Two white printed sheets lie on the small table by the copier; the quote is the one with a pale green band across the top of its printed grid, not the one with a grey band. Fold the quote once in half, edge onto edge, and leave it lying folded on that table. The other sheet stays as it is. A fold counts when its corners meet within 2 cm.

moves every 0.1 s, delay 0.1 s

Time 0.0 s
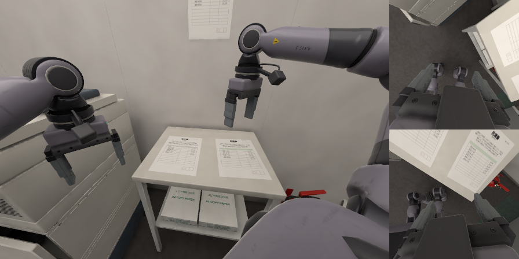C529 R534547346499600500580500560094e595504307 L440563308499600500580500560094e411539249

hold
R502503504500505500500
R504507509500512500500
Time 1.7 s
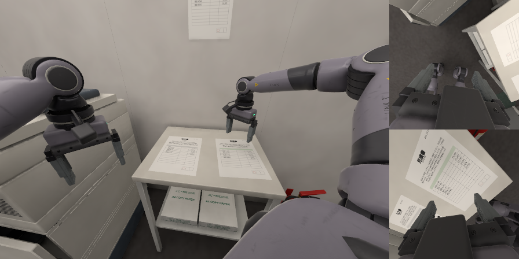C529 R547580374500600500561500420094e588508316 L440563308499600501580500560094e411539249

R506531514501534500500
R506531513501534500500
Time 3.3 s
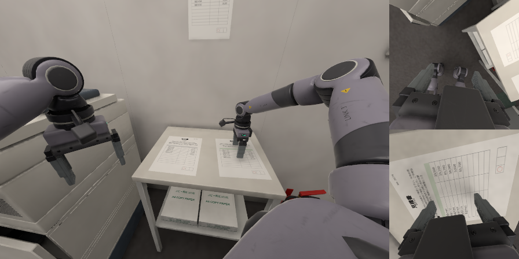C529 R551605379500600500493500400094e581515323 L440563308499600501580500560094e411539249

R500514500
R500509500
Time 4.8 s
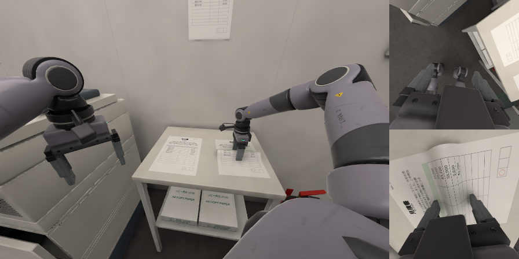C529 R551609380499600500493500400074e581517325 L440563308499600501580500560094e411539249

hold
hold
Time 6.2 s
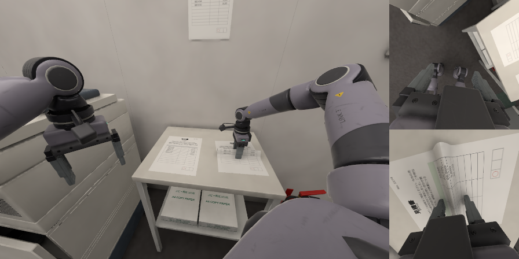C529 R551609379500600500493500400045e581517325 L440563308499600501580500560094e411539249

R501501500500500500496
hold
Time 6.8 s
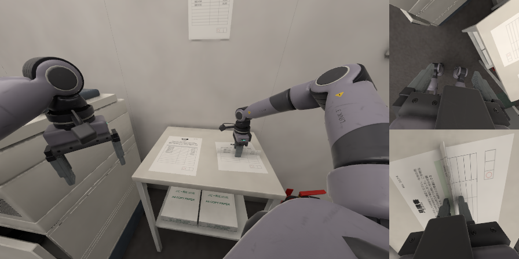C529 R552609379500600500493500400024e581517325 L440563308499600501580500560094e411539249

R500495500500500500490
R500496500500500500493
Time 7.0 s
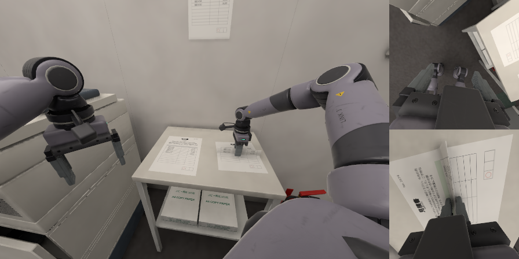C529 R552609379500600500493500400014e581517324 L440563308499600500580500560094e411539249

R499496500500500500493
R500496500
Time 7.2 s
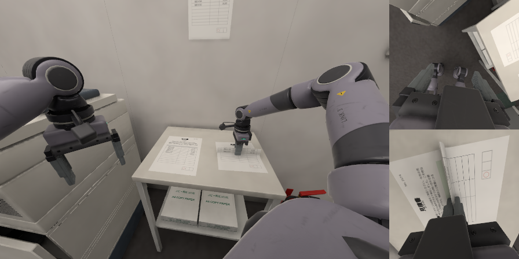C529 R552608379500600500493500400006e581516324 L440563308499600500580500560094e411539249

R500496500
R500495500
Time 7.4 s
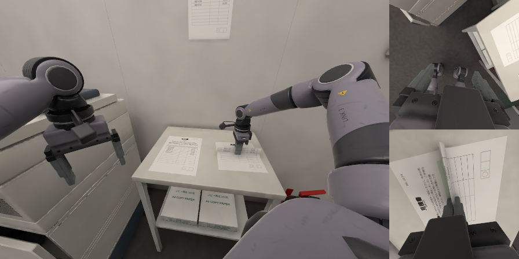C529 R552607379500600500493500400006e581516324 L440563308499600500580500560094e411539249

R500489500
R500480500
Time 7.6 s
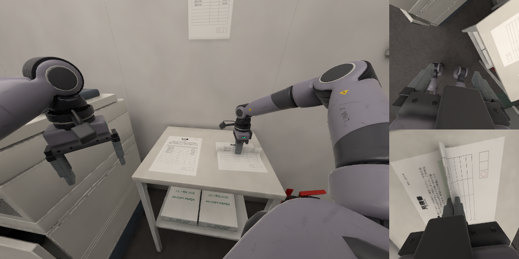C529 R552606379500600500493500400006e582516324 L440563308499600500580500560094e411539249

R500470500
R500463500e501483489
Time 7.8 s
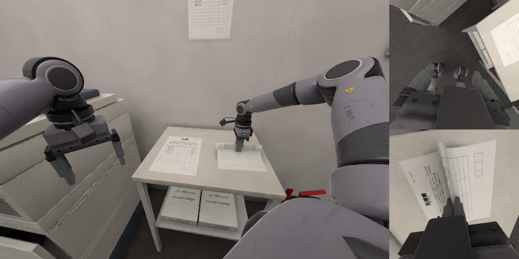C529 R552601379500600500493500400006e582514323 L440563308499600500580500560094e411539249

R500458501503500500500
R500458501506500499500
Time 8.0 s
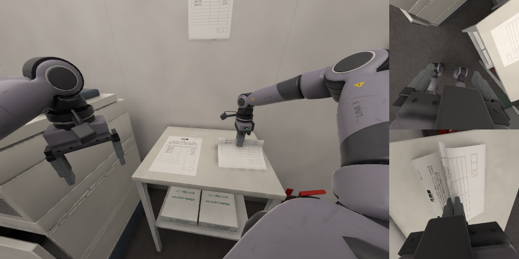C529 R552593379500600500493500400006e583511320 L440563308499600500580500560094e411539249

R501463502510500499500
R501470503512501499500
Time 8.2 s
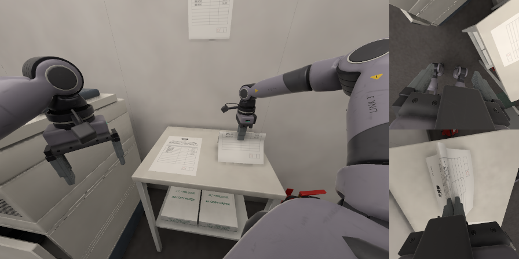C529 R552584380500600506493506400006e584506317 L440563308499600500580500560094e411539249

R501479503512501499500
R500487503510500499500
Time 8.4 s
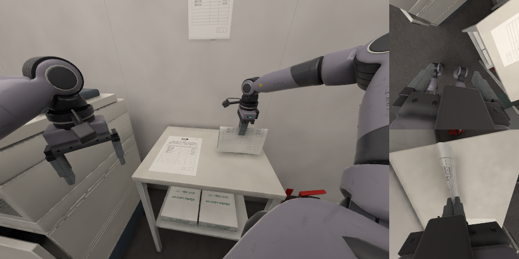C529 R552578380501599515492515401006e586503313 L440563308499600500580500560094e411539249

hold
R500499501502500500500
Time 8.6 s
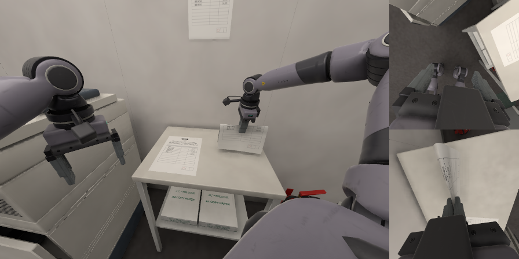C529 R552576381501598522493522403006e587501310 L440563308499600500580500560094e411539249

R500500500
hold
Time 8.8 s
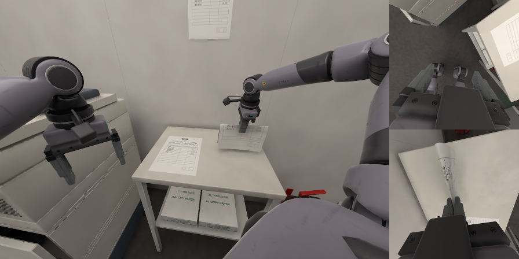C529 R552576381501597522493522403006e587500310 L440563308499600500580500560094e411539249

hold
hold
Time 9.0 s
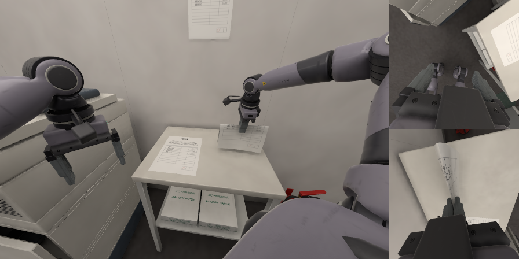C529 R552576381501597522493522403006e587500310 L440563308499600500580500560094e411539249

hold
hold
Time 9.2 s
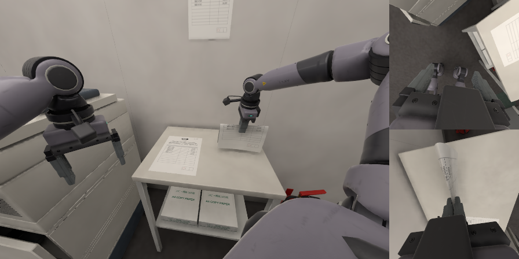C529 R552576381501597522493522403006e587500310 L440563308499600500580500560094e411539249

hold
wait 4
R500501501507500499500
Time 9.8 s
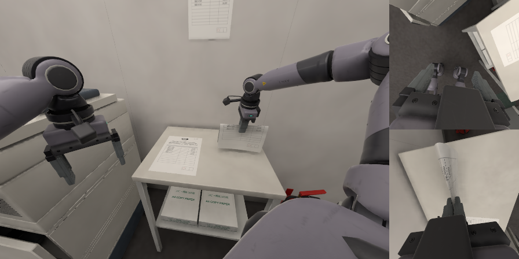C529 R552576381501597522493522403006e587500310 L440563308499600500580500560094e411539249

R501502501513500498500
R501504499517500498500e506490485
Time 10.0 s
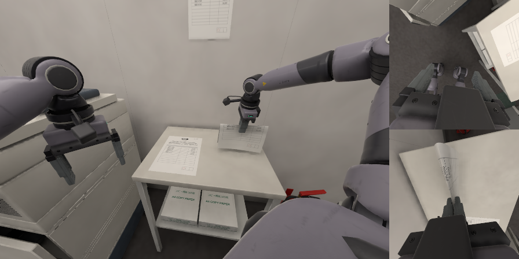C529 R552576381502597526493526404006e587499309 L440563308499600500580500560094e411539249

R501507497518500498500e507492486
R500511494519500498500e505493488
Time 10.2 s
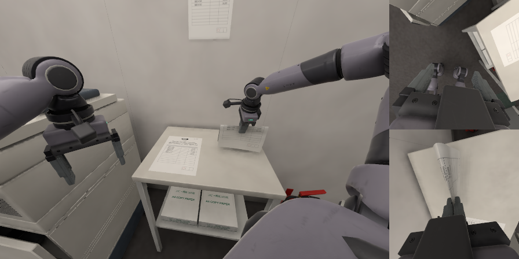C529 R552577381503593537493537407006e588497306 L440563308499600500580500560094e411539249

R499515491519500498500e504497492
R499521487517500499500e513511499
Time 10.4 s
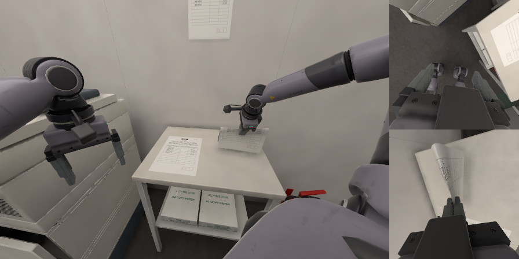C529 R552579380504587549494549413006e589496303 L440563308499600500580500560094e411539249

R498526485514500499500e520523506
R498529485511500500500
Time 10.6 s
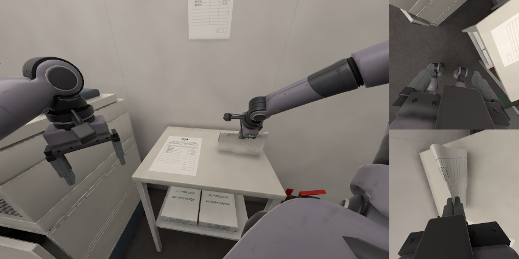C529 R552583377505580559495559420006e592497303 L440563308499600500580500560094e411539249

R497529486507500500500
R498527487504500500500
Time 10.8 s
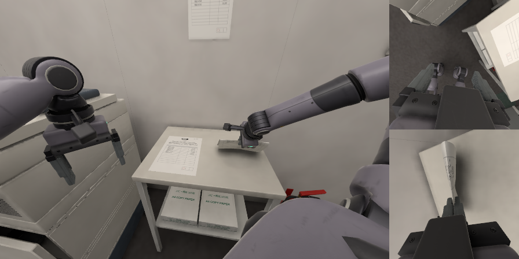C529 R551589373505575565495566425007e596503305 L440563308499600500580500560094e411539249

R499523489
R499518492
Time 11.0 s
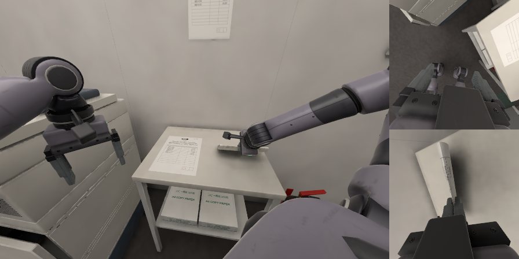C529 R551595371505573568494568427006e598509307 L440563308499600501580500560094e411539249

R500512495500500499540
R500506498500500500540
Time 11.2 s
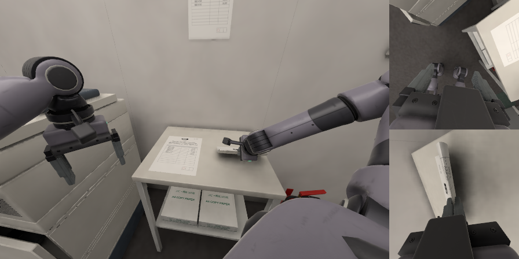C529 R551599369505573568494568427006e600513309 L440563308499600501580500560094e411539249

R500502500500500500540
R500500500500500500540
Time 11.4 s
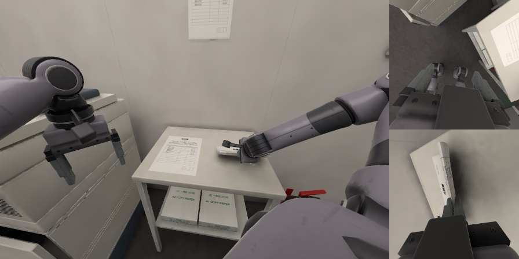C529 R551600368505573568495568427006e600514309 L440563308499600501580500560094e411539249

R500500500500500500540
R500500500500500500518
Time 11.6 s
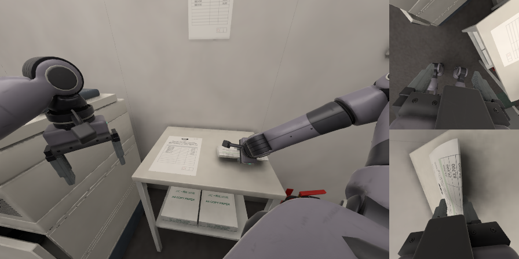C529 R551600368505573568494568427047e600514309 L440563308499600501580500560094e411539249

hold
hold
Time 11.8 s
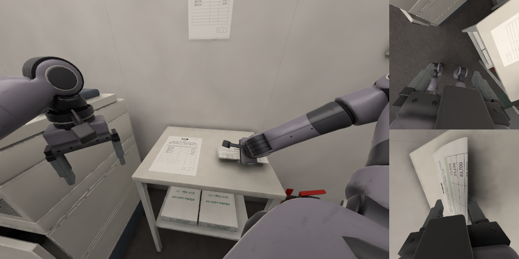C529 R551600368505573568494568427065e600514309 L440563308499600501580500560094e411539249

hold
hold
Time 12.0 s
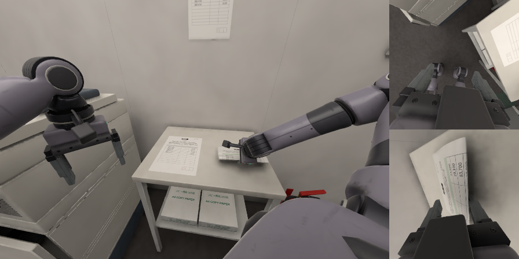C529 R551600368505573568494568427065e600514309 L440563308499600500580500560094e411539249

R500500494498500500500
R499499488495500500500e496486496
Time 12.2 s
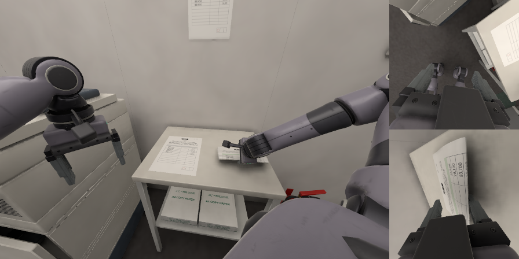C529 R551600368505573568494568427065e600514309 L440563308499600500580500560094e411539249

R499494485492500501500
R499488484489500501500
